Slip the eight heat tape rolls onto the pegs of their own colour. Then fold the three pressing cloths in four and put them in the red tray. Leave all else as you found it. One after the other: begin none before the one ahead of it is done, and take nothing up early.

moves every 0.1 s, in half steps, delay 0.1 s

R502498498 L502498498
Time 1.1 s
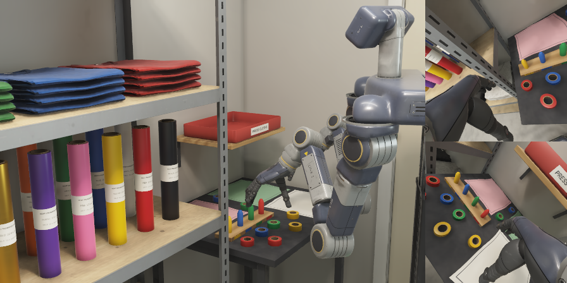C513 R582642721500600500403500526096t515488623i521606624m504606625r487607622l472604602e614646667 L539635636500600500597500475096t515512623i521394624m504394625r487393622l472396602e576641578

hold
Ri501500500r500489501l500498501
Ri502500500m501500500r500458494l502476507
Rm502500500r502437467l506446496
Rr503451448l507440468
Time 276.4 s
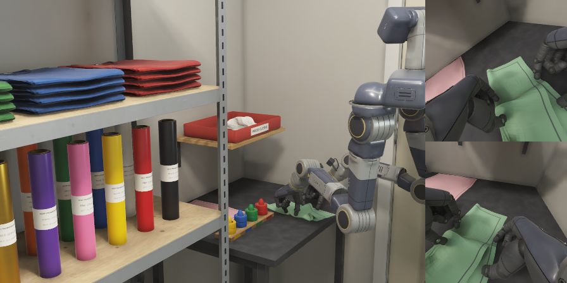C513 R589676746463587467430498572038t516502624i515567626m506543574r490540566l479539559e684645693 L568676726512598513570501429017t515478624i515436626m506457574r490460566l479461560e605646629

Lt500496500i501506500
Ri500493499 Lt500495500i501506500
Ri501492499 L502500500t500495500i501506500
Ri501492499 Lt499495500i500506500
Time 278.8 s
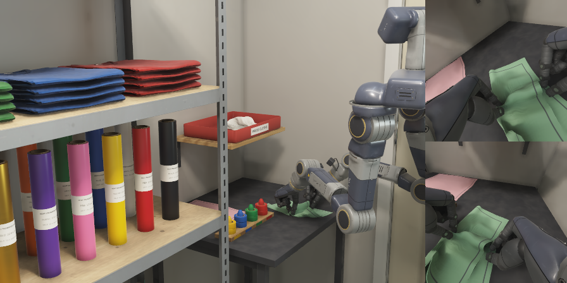C513 R590676746463587466430499572001t517528626i518545623m506543574r490540566l479539559e684645693 L568675726512598513570501429000t516465625i517451625m507456563r490459557l479459552e605646629

R500506502500500498500t498512499 Lm500499499r499498499l500499499
R500506500t498511499
Rt498513498
R500508500500500498500t498514498
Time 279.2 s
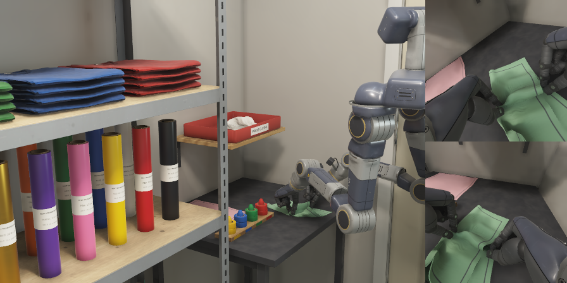C513 R590676746464587465430500571000t518534627i518546624m506543574r490540566l479539559e684645694 L568675726512598513570501429000t516465625i517451625m506455562r490457556l478458551e605646629

Rt498513498
R500506500t498516495i500496499m500500499r500500499
R500506500498502498500t500529488i503483492m500500497r500500497l500500498
Rt502544480i507469481
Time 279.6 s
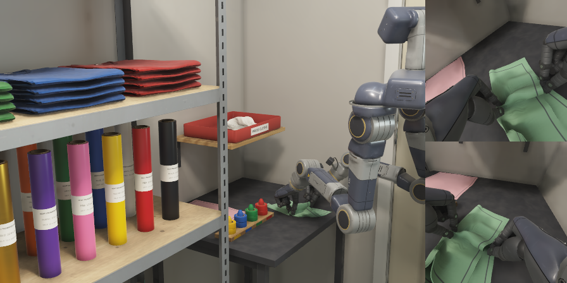C513 R590676746465587464430501572000t517538626i517547624m506543573r490540565l479539559e683645694 L568675726512598513570501429000t516465625i517451625m506455562r490457556l478458551e605646629

Rt502545479i507468479m500500497r500500497l501500497
Rt503544479m500500497r500500497
Rt503544478i507468479m500500497r500500497l501501498 L500500500
Rm500500497r500500497l501501498
Rm500500497l500500498
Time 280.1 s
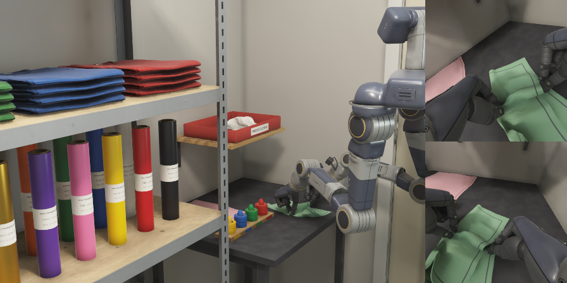C513 R590676746465586464430502572000t517539626i517547624m506543568r490540560l479540555e683645694 L568675726512598513570501429000t516465625i517451625m506455562r490457556l478458551e604646629

Rm500500497r500501497l500500498
R500502500m500500497l500500498 L500498500
R502496500m500500497r500501498l500501498 L500492500
R502490500m500501498r500501498 L500486500
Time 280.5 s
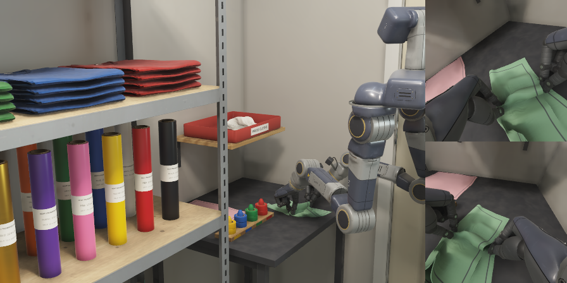C513 R590676746465587464430502572000t516539626i517547624m506544564r490541558l479540552e683645694 L568675726512598512570500429000t516465625i517451625m506455562r490457556l478458551e604646629

R502482500l500501499 L500480500
R500474500m500501499r499501499l500501499 L500474498
R500472500r499502499 L500474496
R502476500 L500478498
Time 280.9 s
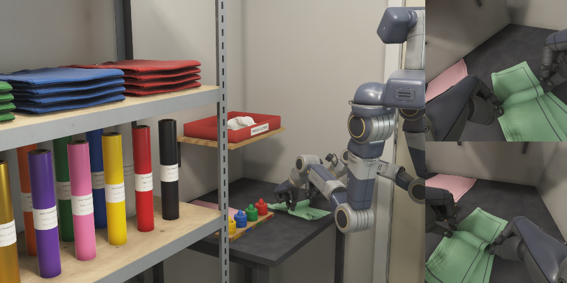C513 R590671746465587464431502572000t515540626i517547624m506545563r490542556l478541551e682645695 L568670727512598513570501429000t516465625i517451625m506455562r490457556l478458551e604645630

R502482500 L500484498
R500488500 L500488498
hold
Rt500504498i500503501m500500502r500499502l501499502
